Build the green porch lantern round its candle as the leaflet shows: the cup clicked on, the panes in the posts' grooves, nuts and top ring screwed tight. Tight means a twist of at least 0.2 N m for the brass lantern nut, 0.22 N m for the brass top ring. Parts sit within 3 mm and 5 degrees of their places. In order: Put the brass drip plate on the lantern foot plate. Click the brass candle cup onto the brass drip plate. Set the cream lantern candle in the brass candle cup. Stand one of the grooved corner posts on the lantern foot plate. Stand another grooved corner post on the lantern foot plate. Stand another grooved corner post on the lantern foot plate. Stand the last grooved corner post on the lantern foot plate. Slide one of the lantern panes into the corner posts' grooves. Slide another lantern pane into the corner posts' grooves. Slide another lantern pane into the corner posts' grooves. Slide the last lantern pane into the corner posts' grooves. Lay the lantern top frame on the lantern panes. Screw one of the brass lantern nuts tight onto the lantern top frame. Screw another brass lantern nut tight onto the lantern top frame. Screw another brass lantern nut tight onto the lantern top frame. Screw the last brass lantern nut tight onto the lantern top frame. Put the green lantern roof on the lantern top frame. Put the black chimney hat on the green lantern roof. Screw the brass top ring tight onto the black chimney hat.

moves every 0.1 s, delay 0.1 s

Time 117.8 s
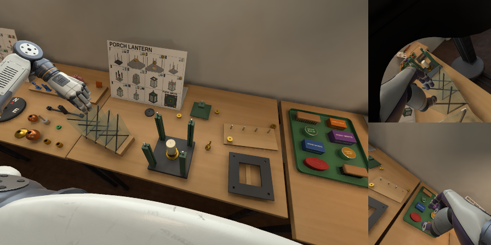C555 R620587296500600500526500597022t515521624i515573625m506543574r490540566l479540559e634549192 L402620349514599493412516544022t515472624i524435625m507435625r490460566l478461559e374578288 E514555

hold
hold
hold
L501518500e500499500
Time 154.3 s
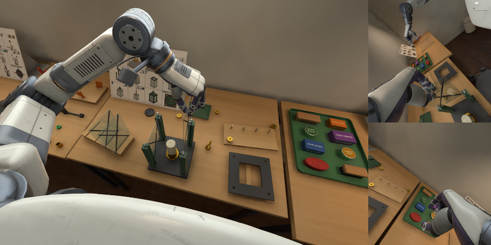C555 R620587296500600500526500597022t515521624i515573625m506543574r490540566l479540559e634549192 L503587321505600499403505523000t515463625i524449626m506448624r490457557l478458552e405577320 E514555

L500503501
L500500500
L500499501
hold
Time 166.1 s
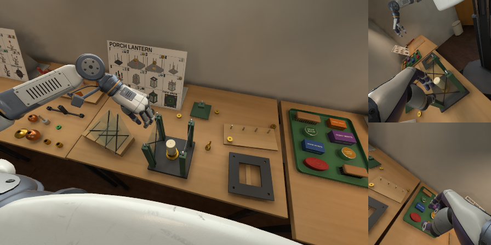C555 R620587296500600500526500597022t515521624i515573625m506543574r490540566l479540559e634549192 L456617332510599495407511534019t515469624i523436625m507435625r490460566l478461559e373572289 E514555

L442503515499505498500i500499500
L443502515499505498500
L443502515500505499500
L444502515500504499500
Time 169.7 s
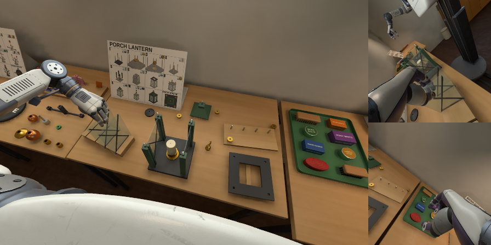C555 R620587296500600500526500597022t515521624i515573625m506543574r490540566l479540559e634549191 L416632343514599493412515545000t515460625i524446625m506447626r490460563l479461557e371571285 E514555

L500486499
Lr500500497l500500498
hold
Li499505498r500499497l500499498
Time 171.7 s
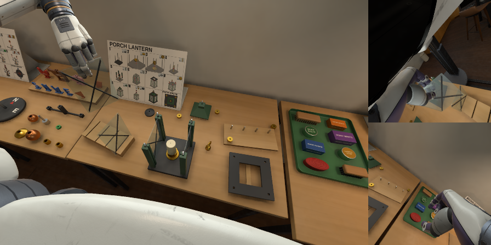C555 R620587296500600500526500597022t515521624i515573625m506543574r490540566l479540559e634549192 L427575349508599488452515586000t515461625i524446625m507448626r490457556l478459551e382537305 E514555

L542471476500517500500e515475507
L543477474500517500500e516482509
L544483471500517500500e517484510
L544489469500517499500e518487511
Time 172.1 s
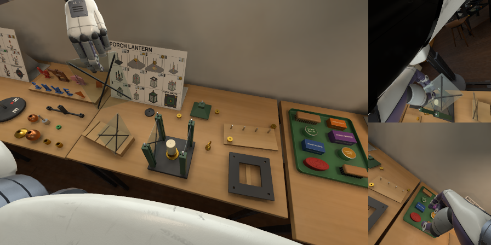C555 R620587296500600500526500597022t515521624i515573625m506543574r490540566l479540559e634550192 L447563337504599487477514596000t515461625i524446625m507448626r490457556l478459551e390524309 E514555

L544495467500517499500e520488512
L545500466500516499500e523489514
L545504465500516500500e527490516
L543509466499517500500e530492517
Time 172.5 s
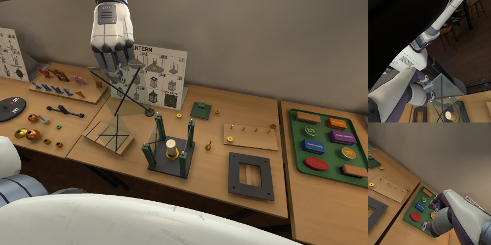C555 R620587296500600500526500597022t515521624i515573625m506543574r490540566l479540559e634550192 L463563324501599487498513599000t515461625i524446625m507448626r490457556l478459551e397521313 E514555

L540516467499517499500e533495518
L539522468500517499500e535497518
L530529475500515499500e531503517
L520534483500512499500e525509515
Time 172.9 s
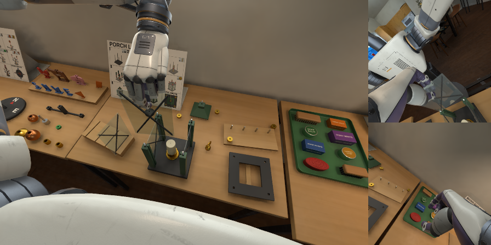C555 R620587296500600500526500597022t515521624i515573625m506543574r490540566l479540559e634549192 L479570311497599487522513597000t515461625i524446626m507448626r490457556l478459551e411517320 E514555

L509535492499507499500e515514512
L502533497499503499500e507514508
L499523500
hold
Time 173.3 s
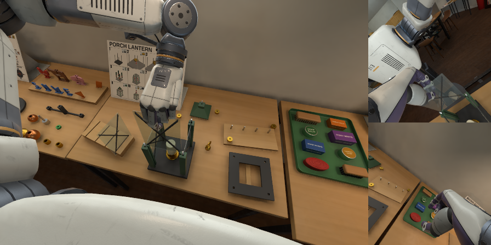C555 R620587296500600500526500597022t515521624i515573625m506543574r490540566l479540559e634549192 L482584307497599486531514594000t515461625i524446626m507448626r490457556l478459551e418522325 E514555

hold
hold
hold
L500501501501501500500
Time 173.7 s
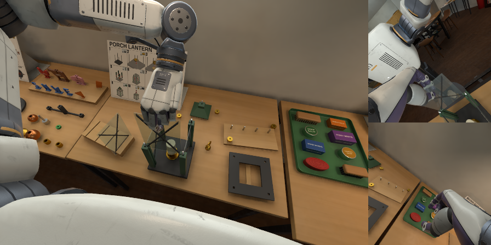C555 R620587296500600500526500597022t515521624i515573625m506543574r490540566l479540559e634550192 L483585308497599486531514594000t515461625i524446626m507448626r490457556l478459551e418523326 E514555

hold
L501501501500502500500
L501501501
hold
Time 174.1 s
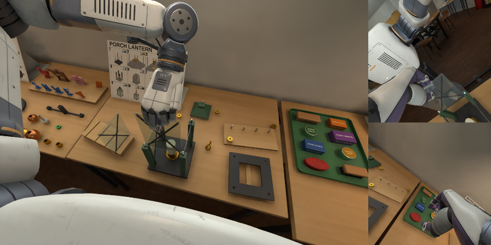C555 R620587296500600500526500597022t515521624i515573625m506543574r490540566l479540559e634550192 L483586308497599487533514593000t515461625i524446626m507448626r490457556l478459551e419523326 E514555

L500500500
hold
hold
L500499499
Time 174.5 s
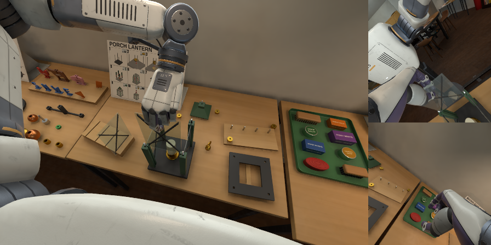C555 R620587296500600500526500597022t515521624i515573625m506543574r490540566l479540559e634550192 L483586308497599487533514593000t515461625i524446626m507448626r490457556l478459551e419524326 E514555

hold
L500500498
L500500498
hold
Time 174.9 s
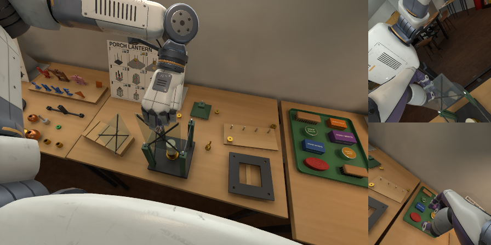C555 R620587296500600500526500597022t515521624i515573625m506543574r490540566l479540559e634550192 L483586308497599487533514593000t515461625i524446626m507448626r490457556l478459551e419523326 E514555

hold
hold
hold
hold
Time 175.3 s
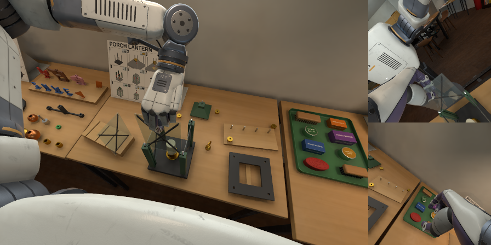C555 R620587296500600500526500597022t515521624i515573625m506543574r490540566l479540559e634550192 L483586308497599487533514593000t515461625i524446626m507448626r490457556l478459551e419524326 E514555

L500501501
L500502501
L500503500
L500503500
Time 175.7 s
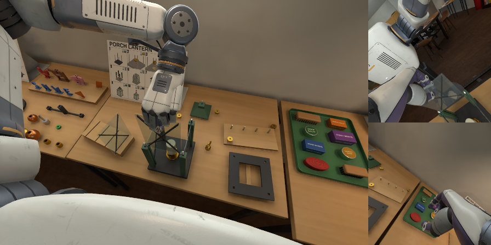C555 R620587296500600500526500597022t515521624i515573625m506543574r490540566l479540559e634550192 L483586308497599487533514593000t515461625i524446626m507448626r490457556l478459551e419524326 E514555

L500503500
L500503500
L500503500
L500503500
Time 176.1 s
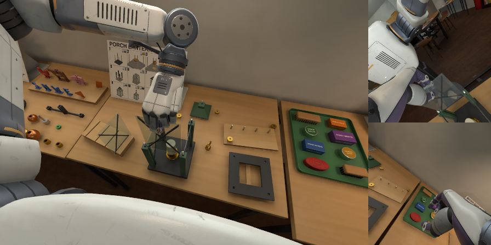C555 R620587296500600500526500597022t515521624i515573625m506543574r490540566l479540559e634550192 L483588308497599487533514593000t515461625i524446626m507448626r490457556l478459551e419525326 E514555

hold
hold
hold
L499509499
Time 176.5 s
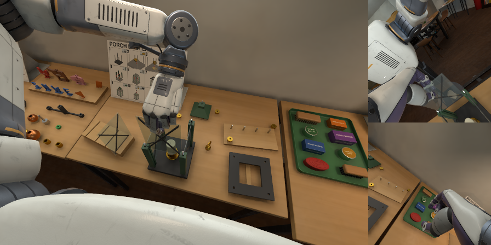C555 R620587296500600500526500597022t515521624i515573625m506543574r490540566l479540559e634550192 L483589308497599487533514593000t515461625i524446626m507448626r490457556l478459551e419525327 E514555

L499520499e501507503
L499531499t501491497i499504498m499504498r500500501l500500501e504512505
L500537500e507518507
L500541499e506521507
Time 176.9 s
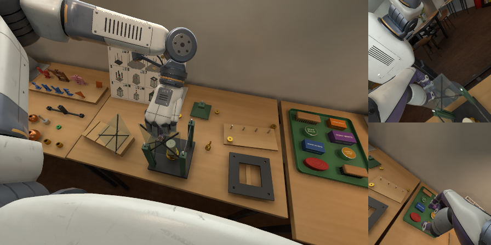C555 R620587296500600500526500597022t515521624i515573625m506543574r490540566l479540559e634550192 L483601307497599487533514593000t515460625i523446625m507447626r490457557l478459551e421531329 E514555

L499540499e506520506
L499540500e505520505
Re500497500 L500539500e506520505
L500539499e508522505
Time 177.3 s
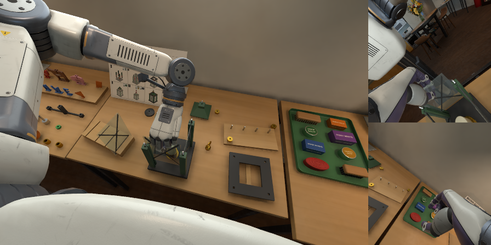C555 R620587296500600500526500597022t515521624i515573625m506543574r490540566l479540559e634549192 L482617307497599487533514593000t516460625i523446625m507447626r490457557l478458552e424539331 E514555

L500537500e507520504
L500530500e506517503
L500519499e505510502
L500509500
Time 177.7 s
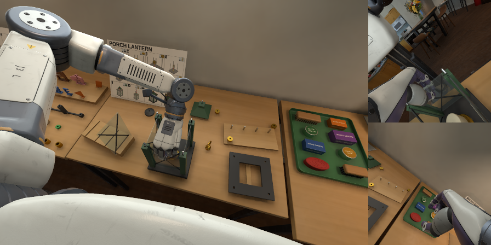C555 R620587296500600500526500597022t515521624i515573625m506543574r490540566l479540559e634549192 L482629307497599486533514593000t516460625i523446625m507447626r490457557l478458552e426545332 E514555

L499506500
hold
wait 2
L500500500t500495499i500502500m500502499
Lt499500500i500501500m500501500
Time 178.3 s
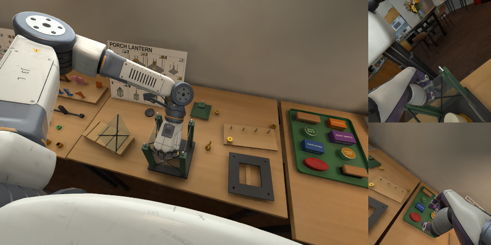C555 R620588296500600500526500597022t515521624i515573625m506543574r490540566l479540559e634549192 L482632307497599487533514593000t515461625i524445626m507447627r490457557l478458552e426547333 E514555

Lt500502500i500498500m500498500
Lt500504500i500496500m500496500
Lt500510499i501488500m500488499r500501502l500500501
Lt500512499i500487500m500486499r500502503l501502503
Li500492500m500490499r500501503l500501503
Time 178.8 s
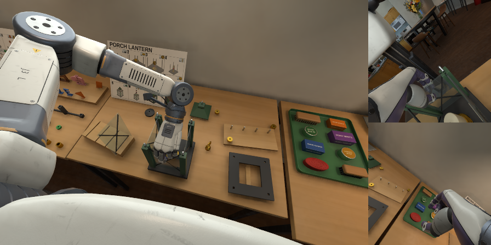C555 R620588296500600500526500597022t515521624i515573625m506543574r490540566l479540559e634549192 L482632307497599487533514593019t515470624i524435625m507437626r490458558l478459553e426547333 E514555

Lt500504500r500503504l501502505
Lr500503504
Lr500502503l501501504
L500496500r500500502
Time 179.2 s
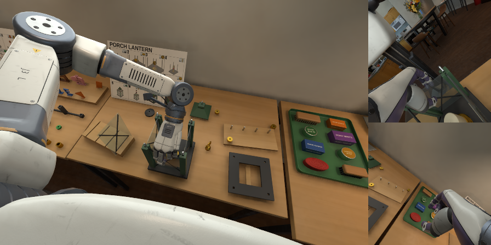C555 R620588296500600500526500597022t515521624i515573625m506543574r490540566l479540559e634549192 L482632307497599487533514593026t515474624i524433625m507432625r490461563l479461558e426548333 E514555

L500490500
L500476500r500499501
L501458500r500499501e493477496
L494456502500496500500t500497500i500502500m500501500r500499502e482473492
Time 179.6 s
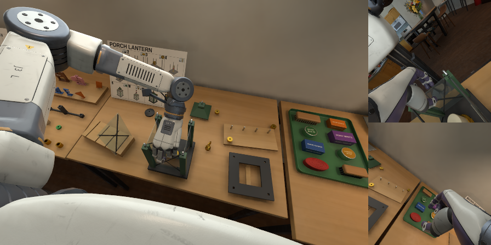C555 R620588296500600500526500597022t515521624i515573625m506543574r490540566l479540559e634549192 L482625307497599487533514593026t515474624i524433625m507432625r490461564l479461559e425545332 E514555

L483472505500489500500t500491498i499504499m499504499r500499500l500500499
L474488508499484501500t500497499i500502499m500502499r500500501l500500501
L471493510499482501500t500492498i500504499m500505499r500500498l500499499
L471494512500481500500t500504501i500499501m500499501r500500501l500500501
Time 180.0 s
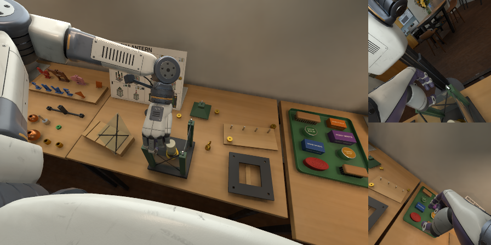C555 R620587296500600500526500597022t515521624i515573625m506543574r490540566l479540559e634549192 L474614310499599486514514598017t515468623i524436624m506436624r490460565l479461559e409538326 E514555

L472495512500481500500i500499501m500499501e462498478
L474495513500481501500e463503477
L475496514499481501500e464510476
L474498516499482500500e469512477
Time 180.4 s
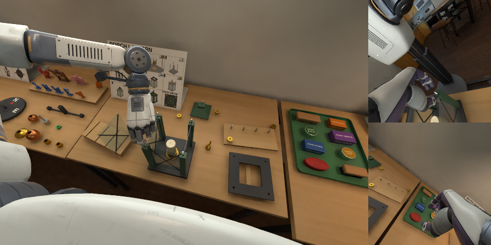C555 R620587296500600500526500597022t515521624i515573625m506543574r490540566l479540559e634549192 L463611316503599486487514598021t515471624i523435625m506435625r490460566l479461560e393540316 E514555

L474499517500481500500
L475499517500482501500
L475499517500482501500
L475500517500481500500
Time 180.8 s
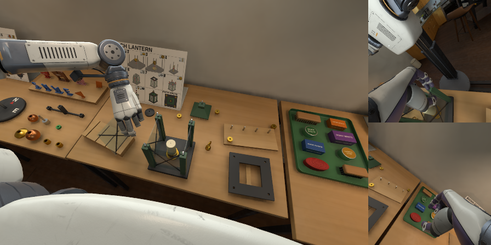C555 R620587296500600500526500597022t515521624i515573625m506543574r490540566l479540559e634549192 L454611322506599486464515592022t515471624i523435625m506435625r490460566l479461560e385542309 E514555

L474501517500481500500
L473501515500481500500
L473501515500482500500
L474502514500482500500
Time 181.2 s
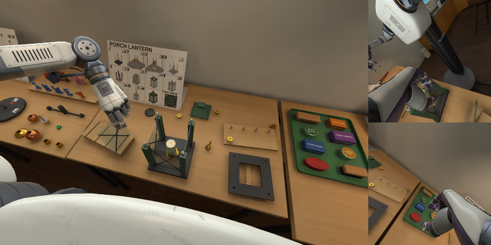C555 R620587296500600500526500597022t515521624i515573625m506543574r490540566l479540559e634549192 L441611329510599489438515577022t515472624i523435625m506435625r490460566l479461560e375546297 E514555

L474504514500482501500e488501480
L474506514500481501500
L474508513499481500500
L478514510499482500500
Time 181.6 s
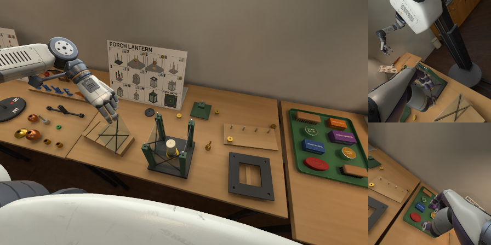C555 R620587296500600500526500597022t515521624i515573625m506543574r490540566l479540559e634549192 L431613335512599491420515558022t515472624i524435625m506435625r490460566l479461560e370547290 E514555

L485520507500485500500
L492519504501490500500
hold
hold
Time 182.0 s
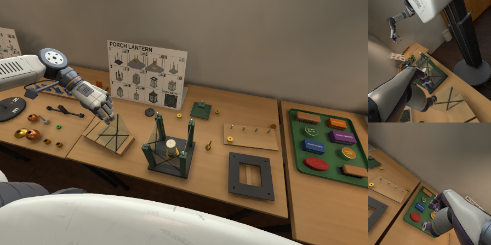C555 R620587296500600500526500597022t515521624i515573625m506543574r490540566l479540559e634549192 L426620337514599493412516544022t515472624i524435625m506435625r490460566l479461560e369549286 E514555

L500500500500500500500
L500500500
L500503500
L500518500
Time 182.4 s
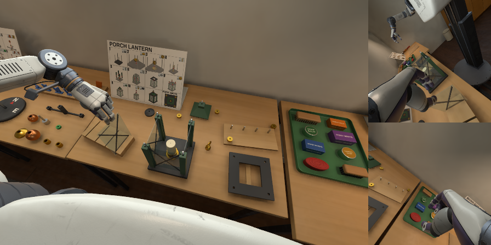C555 R620587296500600500526500597022t515521624i515573625m506543574r490540566l479540559e634549192 L426620337514599493412516544022t515472624i524435625m506435625r490460566l479461560e369549286 E514555

L499533500
Re501500500 L500535500e505509510
L500527500
L500516500
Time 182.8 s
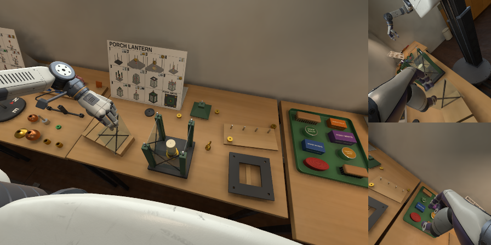C555 R620587296500600500526500597022t515521624i515573625m506543574r490540566l479540559e634549192 L426633337514599492412516544022t515472624i524435625m506435625r490460566l479461560e371552290 E514555

L500508500
hold
hold
L499503500
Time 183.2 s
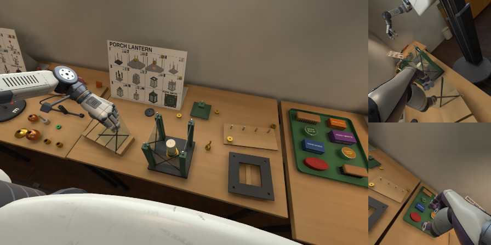C555 R620587296500600500526500597022t515521624i515573625m506543574r490540566l479540559e634549192 L426634338514599493412516544022t515472624i524435625m506435625r490460565l479461560e371552291 E514555

Lt500495500i500505500m500505500
hold
Li500505500m500505500
Lt500496500i500506500m500505500
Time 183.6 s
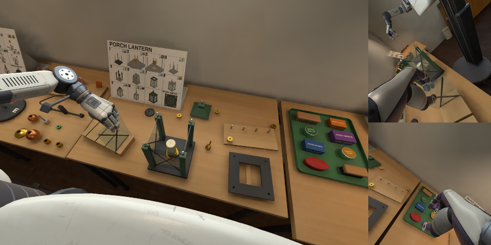C555 R620587296500600500526500597022t515521624i515573625m506543574r490540566l479540559e634549192 L426634338514599494412516545013t515468624i524439626m506439625r490460565l479461560e371552291 E514555

Li500505500m500505500
Lt499497500i500506500m500505500
Lt499496500i500506500m500505500
Lt500496500i500505500m500505500
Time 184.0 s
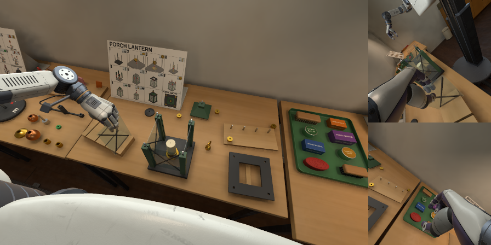C555 R620587296500600500526500597022t515521624i515573625m506543574r490540566l479540559e634549192 L426634338514599494412516545003t515464624i524446626m506445626r490460565l479461560e371552291 E514555

Lt500496500i500502499m500504500
Lt500499500i499504499m500501499
Lt501495498i499505498m499503498r500500501l500500499
Lt501491497i498508498m499505497r500499498l501500497
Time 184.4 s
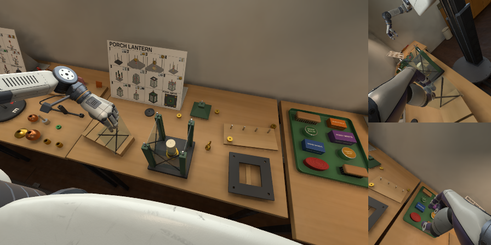C555 R620587296500600500526500597022t515521624i515573625m506543574r490540566l479540559e634549192 L426634338515599493412516544000t515462625i524447626m507447626r490460565l479461560e371552291 E514555

Lt501490496r500500497
Lm500505498l501499497
L499500500r499500497l501499497
L499495500t501490497
